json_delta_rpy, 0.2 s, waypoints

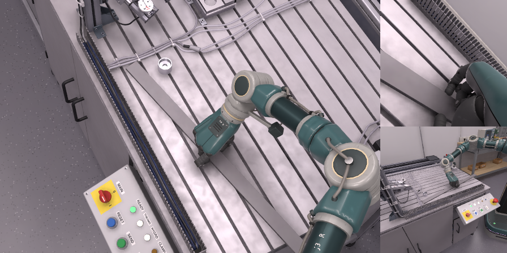R 261 -602 -4, 0 0 -100, 54 84 0, 18, tips 17 23 106, 17 68 107, 6 44 66, -10 41 58, -22 41 53. Camera 215 21 1366, 8 -44 -89, -95 -29 6

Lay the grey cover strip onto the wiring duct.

{"arm": {"position": {"x": 0.3, "y": 0.2, "z": 5.8}, "grip": 0.14, "thumb": {"thumb_x": -0.1, "thumb_y": 1.7, "thumb_z": -1.1}, "index": {"index_x": 0.1, "index_y": -4.3, "index_z": -1.2}, "middle": {"middle_x": 0.0, "middle_y": 1.0, "middle_z": -1.8}, "ring": {"ring_x": -0.1, "ring_y": 0.2, "ring_z": -0.5}, "little": {"little_x": 0.0, "little_y": 0.9, "little_z": -1.9}}}
